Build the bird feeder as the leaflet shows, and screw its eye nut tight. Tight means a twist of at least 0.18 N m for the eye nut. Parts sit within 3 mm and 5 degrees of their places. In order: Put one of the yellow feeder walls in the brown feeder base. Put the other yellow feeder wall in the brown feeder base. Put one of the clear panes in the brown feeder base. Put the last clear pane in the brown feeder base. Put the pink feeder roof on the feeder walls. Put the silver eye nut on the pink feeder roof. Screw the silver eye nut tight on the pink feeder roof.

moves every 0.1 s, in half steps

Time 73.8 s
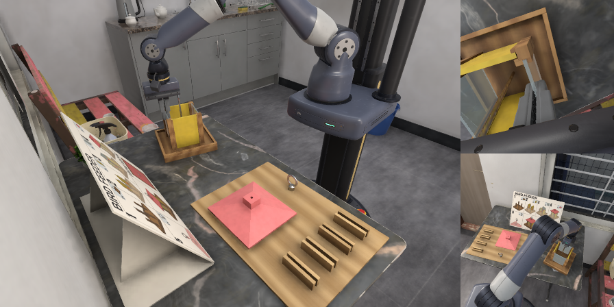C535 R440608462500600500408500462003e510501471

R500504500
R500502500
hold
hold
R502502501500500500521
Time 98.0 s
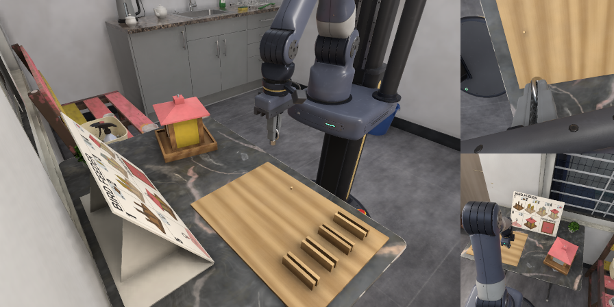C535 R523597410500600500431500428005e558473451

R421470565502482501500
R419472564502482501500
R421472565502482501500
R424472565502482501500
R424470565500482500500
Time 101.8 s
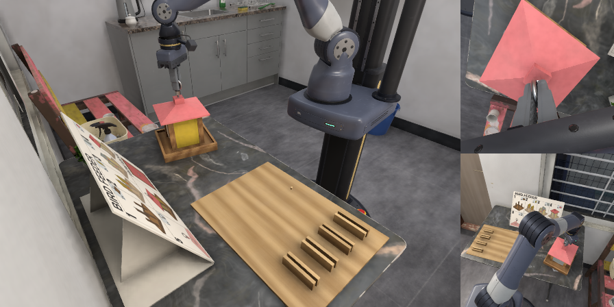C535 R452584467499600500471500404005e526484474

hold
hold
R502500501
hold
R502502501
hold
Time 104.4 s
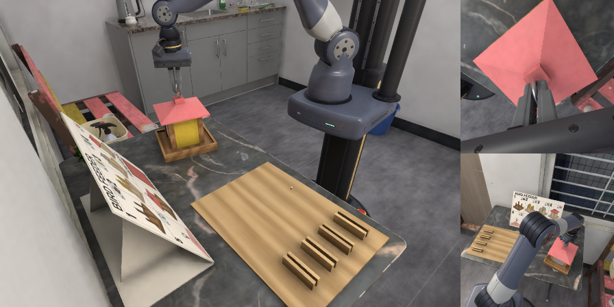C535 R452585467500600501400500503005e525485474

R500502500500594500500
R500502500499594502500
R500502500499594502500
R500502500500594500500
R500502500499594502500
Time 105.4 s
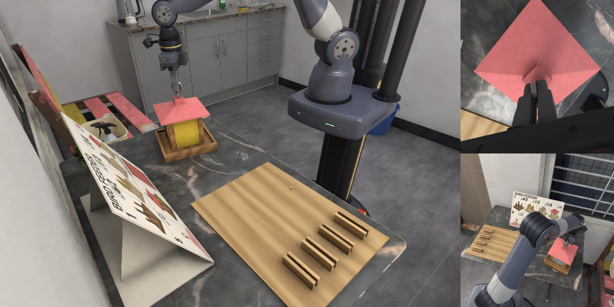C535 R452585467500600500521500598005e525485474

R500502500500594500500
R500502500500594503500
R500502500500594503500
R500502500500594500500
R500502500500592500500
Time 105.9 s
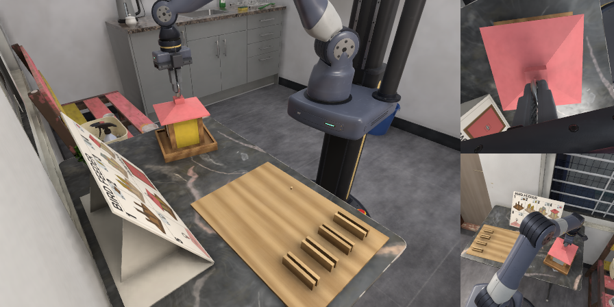C535 R452585467500600500589500546005e525485474

R500502500502592501500
R500502500500594500500
R500502500500594500500
R500502500502594501500
R500502500500592500500
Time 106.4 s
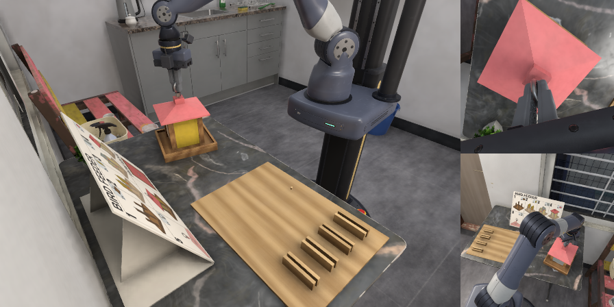C535 R452585467500600500593500462005e525485474

R500502500500594500500
R500502500502592501500
R500502500500584500500
R500502500500552500500
hold
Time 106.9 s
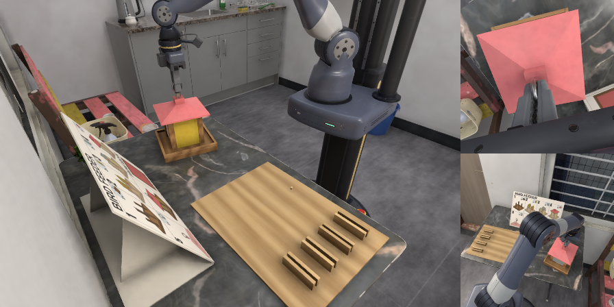C535 R452585467500600500543500410005e525485474

hold
R500500500500500500500
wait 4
R500498500500500500500
hold
hold
hold
R500500500500500500540
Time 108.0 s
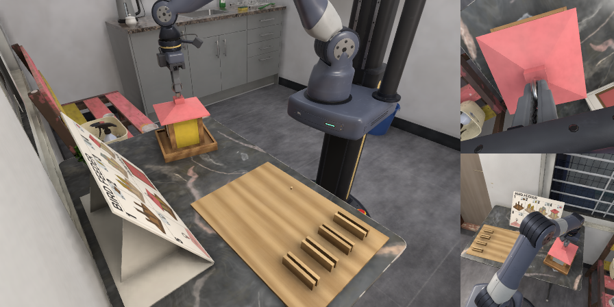C535 R452585467500600500541500409007e525485474

hold
hold
hold
hold
hold
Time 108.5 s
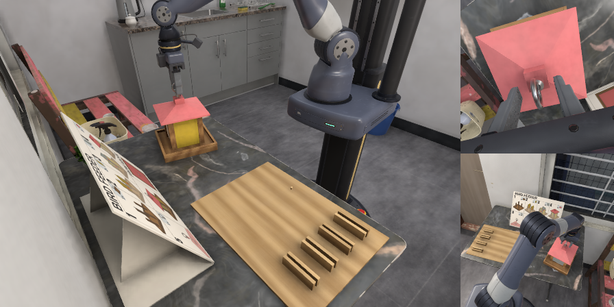C535 R452585467500600500541500409045e525485474

R502498501500486500500
R502500501500446500500
R502502501500410500500
R502502501500396500500
R502500501500396500500
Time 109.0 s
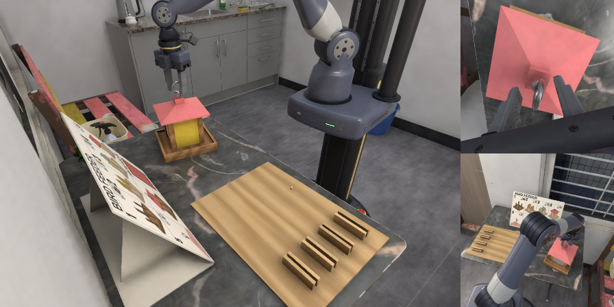C535 R452586467500600500588500453045e525485474

R502498501500396500500
R502498501500396500500
R503498500500396500500
R503500500500394500500
R502500501500394500500
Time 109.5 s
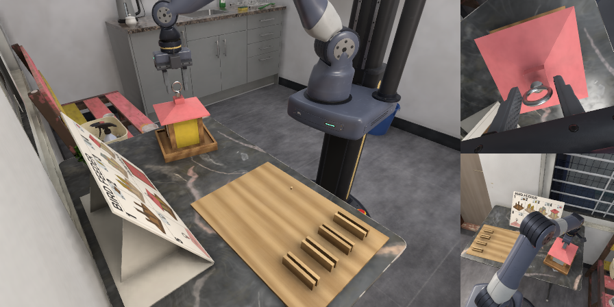C535 R452586468500600500588500548045e525485474

R502498501500394500500
R500498500500396500500
R500498500500396500500
R500498500500394500500
R503498500500394500500
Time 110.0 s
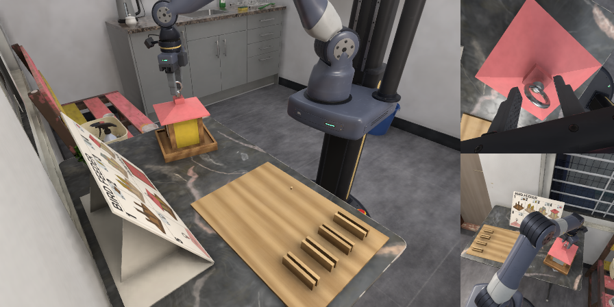C535 R452585467500600500509500600045e525485474

R503498500500396500500
R502500501500408500500
R502500501500446500500
hold
hold
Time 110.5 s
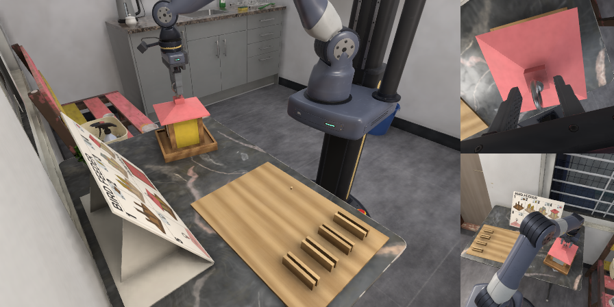C535 R452586467500600500458500591045e525485474

R500498500500500500460
R500498500500500500460
R502498501500500500460
R502500501500502500467
hold
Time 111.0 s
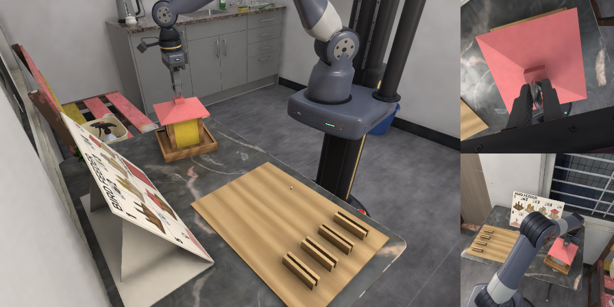C535 R452585467500600500458500591012e525485474

R502498501500500500500
R502502501
hold
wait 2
R502502501500516500500
R502504501500536500500
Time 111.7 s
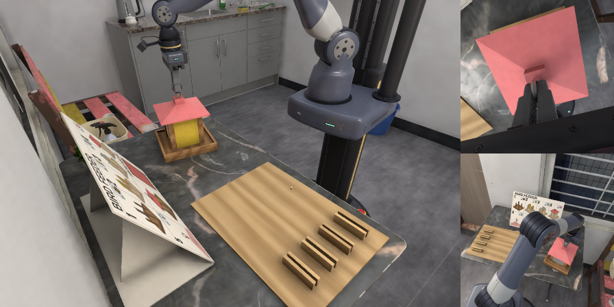C535 R452585467500600500466500594005e525485474

R502504501500562500500
R502504501500586500500
R502504501500600500500
R502504501500602500500
R502504501500602500500
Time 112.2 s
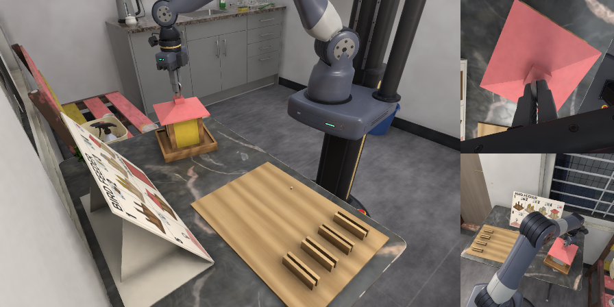C535 R452585467500600500545500589005e525485474

R502504501500600500500
R500504500500602500500
R500504500500602500500
R500504500500602500500
R500504500500602500500
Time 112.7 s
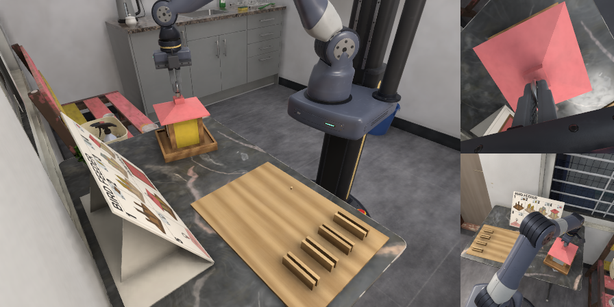C535 R452585468500600500599500516005e525485474

R500504500499602502500
R500504500499602502500
R500504500500602500500
R500504500500602500500
R500504500499602502500
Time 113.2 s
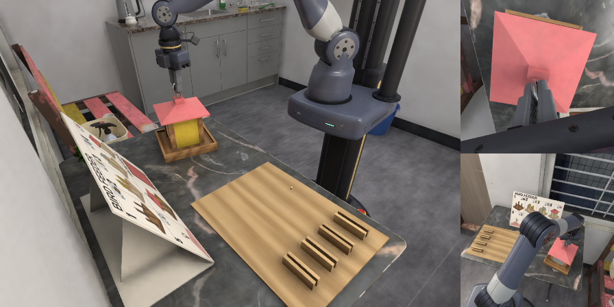C535 R452585467500600500571500430005e525485474

R501504498499594502500
R501504498500560500500
hold
hold
hold
R500500500
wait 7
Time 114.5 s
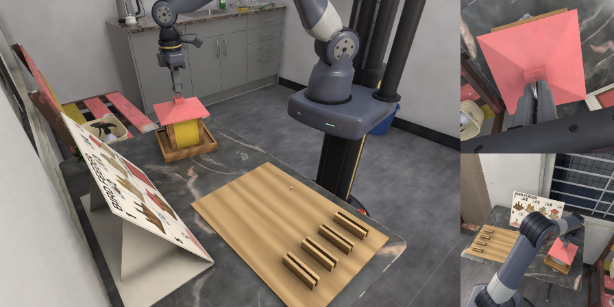C535 R452585467500600500543500410005e525485474

R502500501500500500540
hold
hold
hold
hold
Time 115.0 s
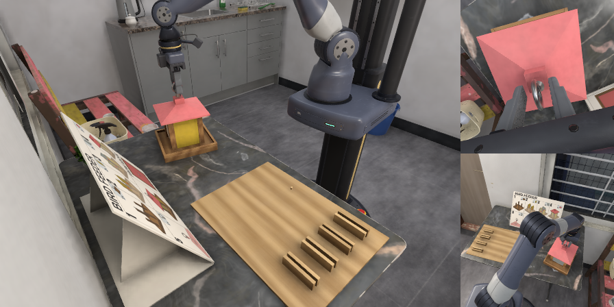C535 R452585467500600500543500410037e525485474

hold
hold
hold
R500498500500490500500
R500500500499454502500
R500502500499416502500
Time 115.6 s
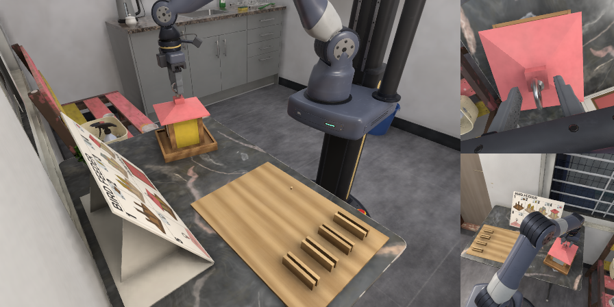C535 R452585467500600500555500417045e525485474

R502502501500398500500
R502500501502396501500
R502498501500396500500
R502498501500396500500
R502500501500396500500
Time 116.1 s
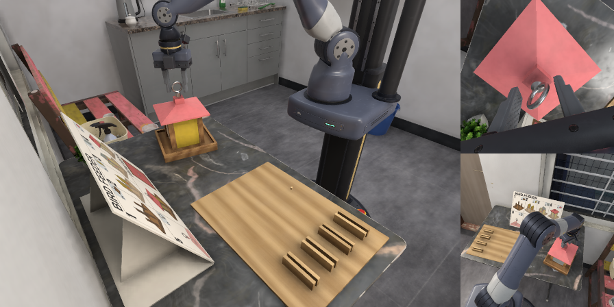C535 R452586468500600500600500498045e525485474

R502500501500396500500
R500498500500394500500
R500498500500396500500
R503498500500396500500
R503498500500396500500
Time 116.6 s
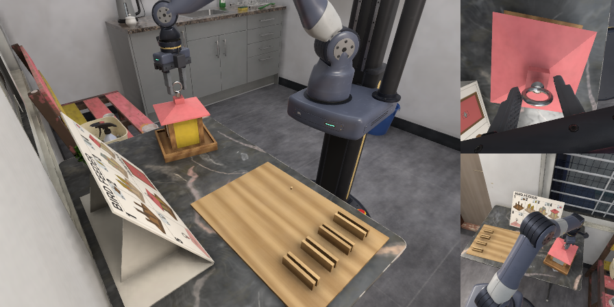C535 R452586468500600500557500582045e525485474

R500498500500394500500
R500500500500394500500
R502500501500394500500
R503498500500404500500
R502498501502444501500
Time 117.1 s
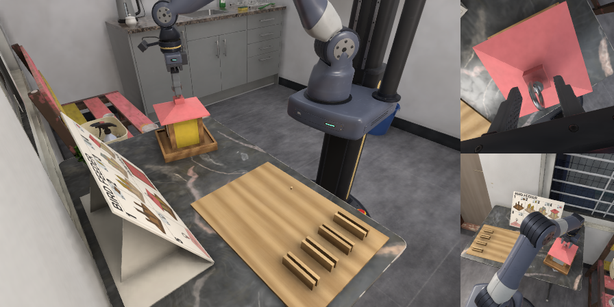C535 R452586467500600500466501594045e525485474

R502498501502480501500
hold
R503500500500500500460
R502500501500502500460
R500498500500502500460
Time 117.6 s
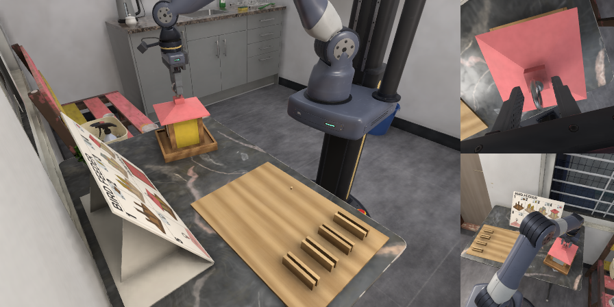C535 R452586467500600500458500591036e525485474

R500498500500500500464
hold
hold
hold
hold
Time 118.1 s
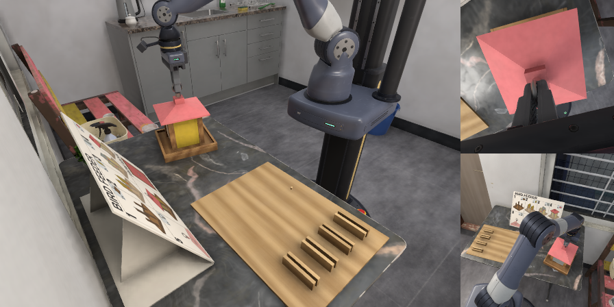C535 R452585467500600500458500591005e525485474

hold
hold
R502502501500516500500
R502502501500536500500
R502504501500564500500
R502504501500588500500
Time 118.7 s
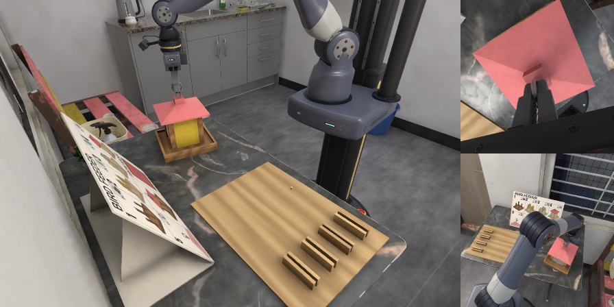C535 R452585467500600500491500600005e525485474

R502504501500600500500
R502504501500602500500
R502504501500600500500
R503504500500602500500
R503502500499602502500
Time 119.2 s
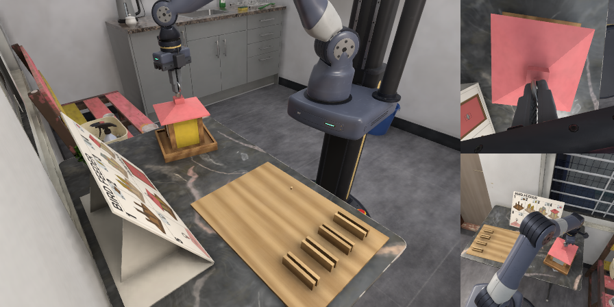C535 R452585468500600500575500566005e525485474

R501502498499602502500
R500502500500602500500
R500502500500602500500
R500502500499602502500
R500502500499602502500
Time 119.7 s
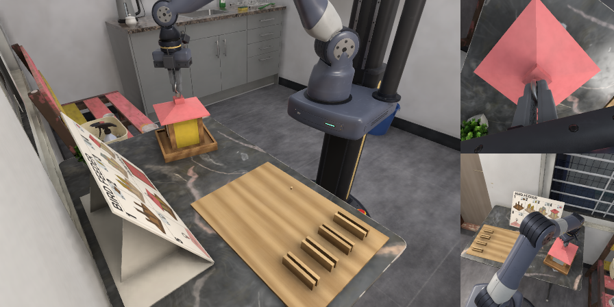C535 R452585468500600500598500479005e525485474

R500502500500602500500
R500502500500600500500
R500502500499602502500
R500502500499596502500
R498502499500560500500
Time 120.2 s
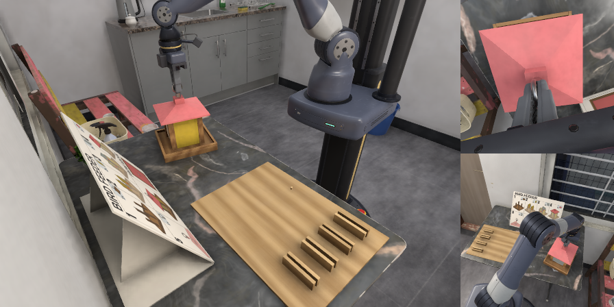C535 R452585467500600500546500411005e525485474

R497502500500524500500
hold
hold
R500500500
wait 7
R500500500500500500540
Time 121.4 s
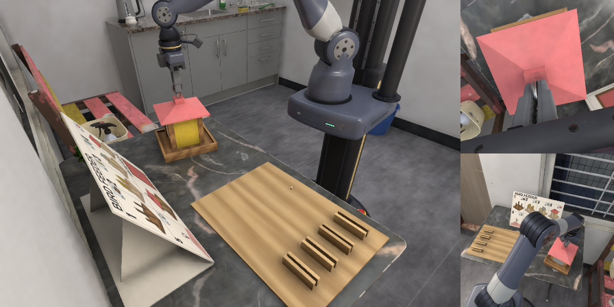C535 R452585467500600500542500409005e525485474

hold
hold
hold
hold
hold
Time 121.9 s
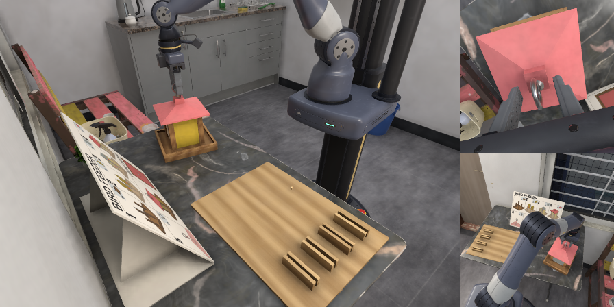C535 R452585467500600500542500409045e525485474

hold
R502498501500490500500
R502500501499476502500
R502500501499450502500
R502500501502422501500
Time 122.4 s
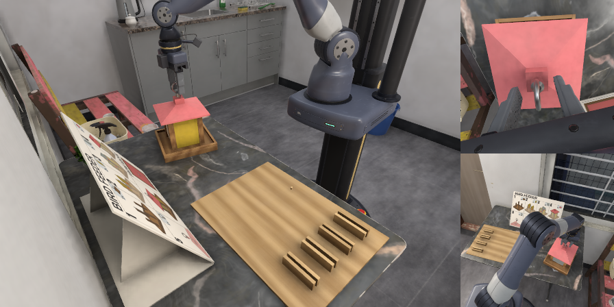C535 R452586468500600500565500424045e525485474

R500498500502404501500
R501498498500400500500
R502498501500402500500
R502500501500400500500
R502500501500398500500
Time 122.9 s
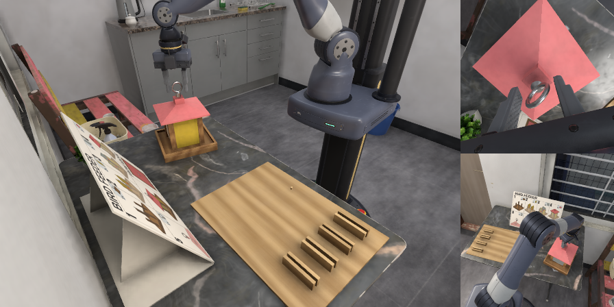C535 R452586468499600500600501507045e525485474

R502500501500398500500
R502500501500400500500
R502498501500400500500
R502498501500400500500
R503498500500400500500
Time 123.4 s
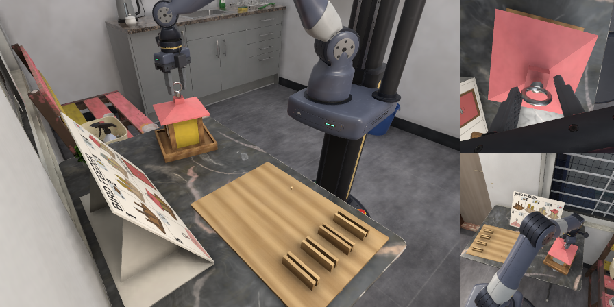C535 R452586468500600499553501585045e525485475

R501500498500400500500
R501500498500400500500
R502500501502400501500
R502498501502400501500
R502498501501426498500
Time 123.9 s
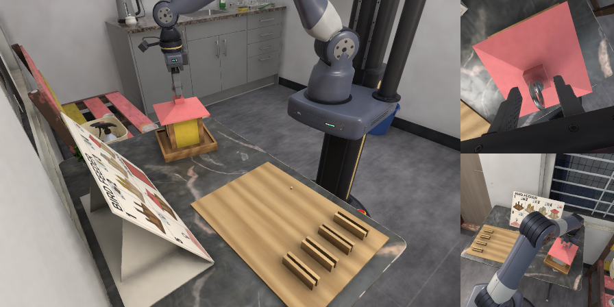C535 R452586467500600500465500594045e525485474

R502498501501466498500
hold
R503500500499500502460
R501500498499502502460
R502498501500500500460
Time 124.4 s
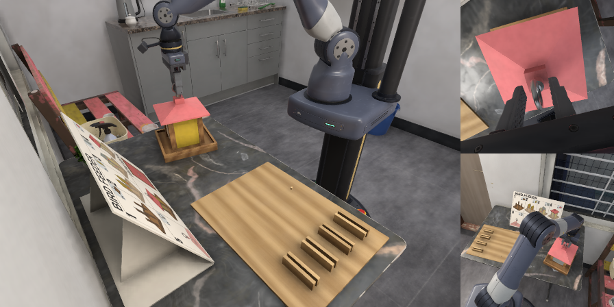C535 R452586467500600500458500591028e525485474

R502498501500500500467
hold
hold
hold
hold
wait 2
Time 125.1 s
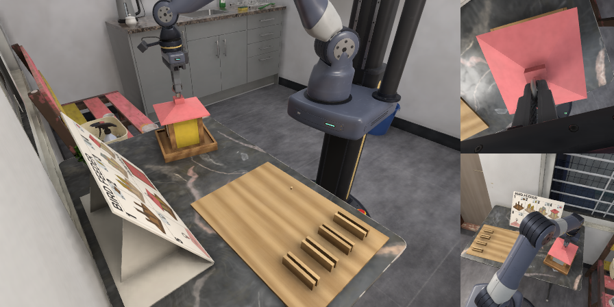C535 R452585467500600500458500591005e526484474

R502502501500516500500
R502504501500536500500
R500504503500564500500
R499504502500588500500
R499504502500598500500
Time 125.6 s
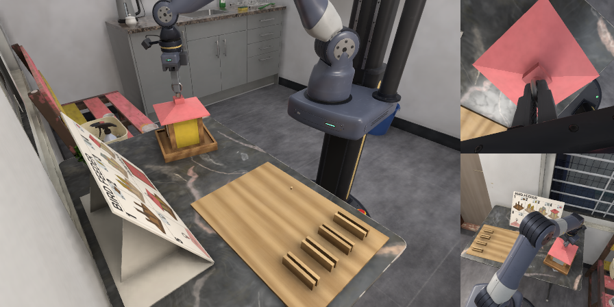C535 R452585467500600500510500600005e525485474

R499504502500600500500
R500504503500600500500
R500504503500602500500
R502504501500602500500
R502504501500604500500
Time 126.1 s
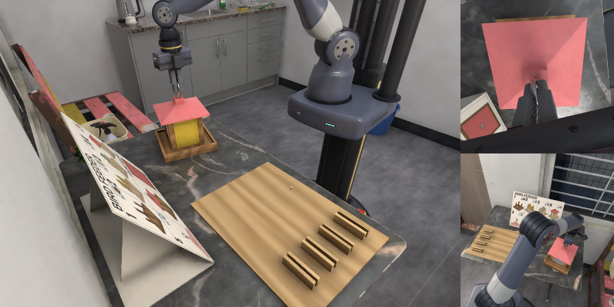C535 R452585467500600500586500551005e525485474

R502502501499602502500
R502502501499600502500
R502502501499602502500
R502504501499602502500
R502504501499602502500
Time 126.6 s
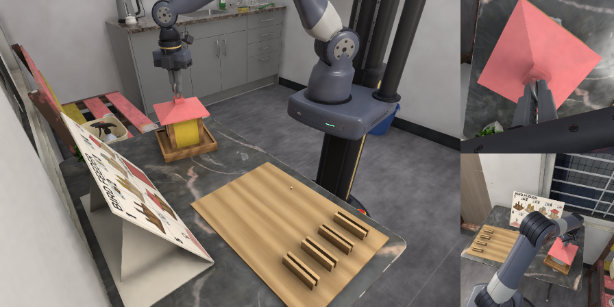C535 R452585467500600500592501461005e525485474

R502504501499602502500
R502504501499602502500
R502504501499596502500
R502504501499560502500
hold
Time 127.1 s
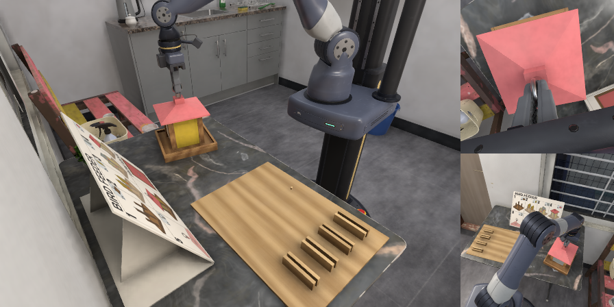C535 R452585467500600500543500410005e525485474

hold
hold
R502498501500500500500
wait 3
R502498501500500500540
hold
hold
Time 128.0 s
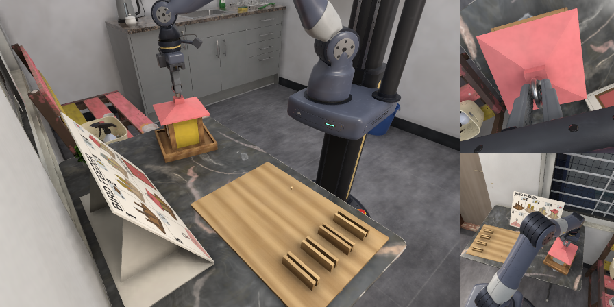C535 R452585467500600500543500410019e525485474

hold
hold
hold
hold
hold
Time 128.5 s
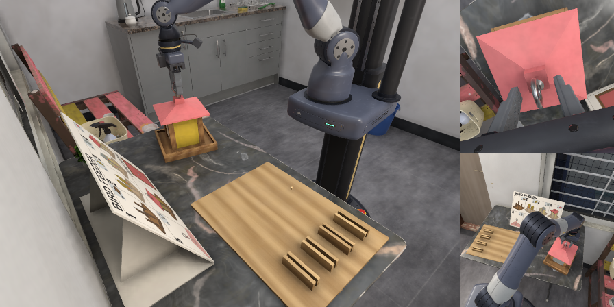C535 R452585467500600500543500410045e525485474

R501500498499484502500
R503502500499444502500
R503502502500412500500
R502500501500400500500
R502500501500396500500
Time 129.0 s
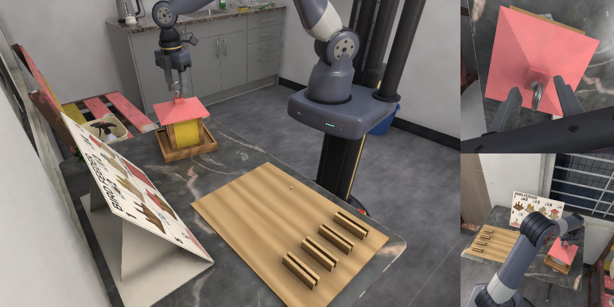C535 R452586467500600500589500454045e525485474

R502500501500394500500
R502498501500394500500
R500498500500394500500
R500498500500396500500
R500500500500396500500
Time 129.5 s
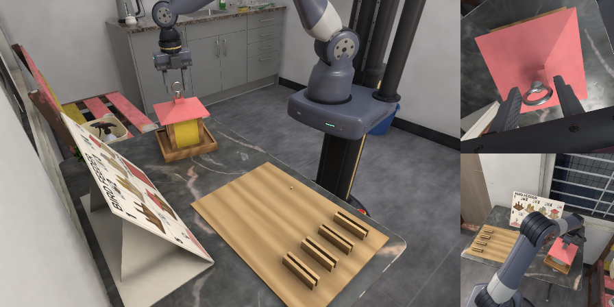C535 R452586468500600500587500549045e525485474

R502500501500396500500
R502500501500394500500
R503498500500396500500
R503498500500396500500
R502498501500394500500
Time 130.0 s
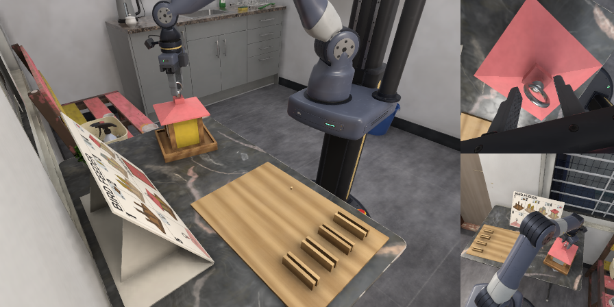C535 R452586467500600500508500600045e525485474

R500498500500394500500
R500498500500412500500
R500500500500452500500
R502500501500484500500
hold
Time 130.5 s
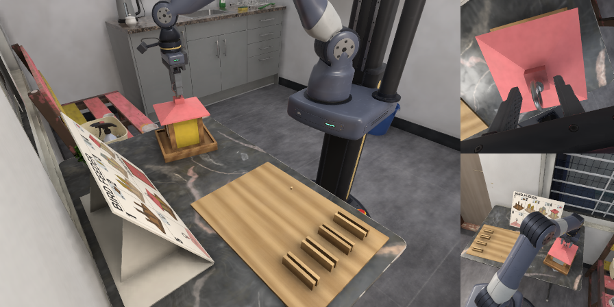C535 R452586467500600500457500590045e525485474

R502498501500500500460
R502498501500502500460
R502498501500502500460
R503500500500500500467
hold
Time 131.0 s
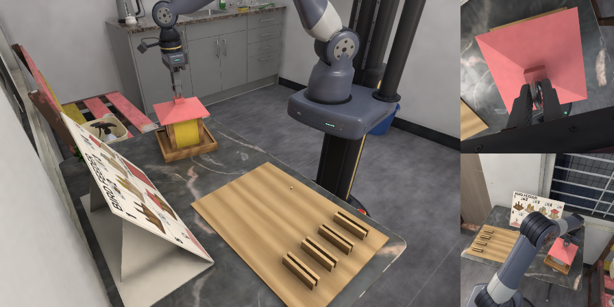C535 R452586467500600500458500591012e525485474

hold
R502502501
hold
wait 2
R500502500500516500500
R502502501500536500500
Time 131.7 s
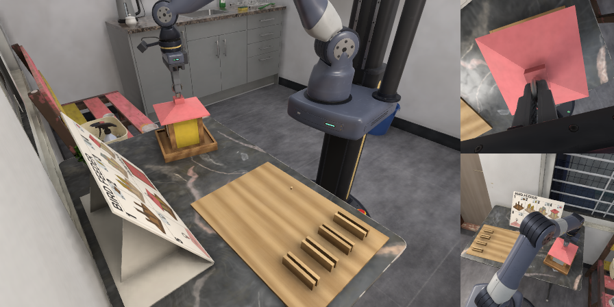C535 R452585467500600500465500594005e525485474

R502502501500564500500
R502502501500588500500
R502502501500598500500
R502502501500602500500
R502502501500602500500
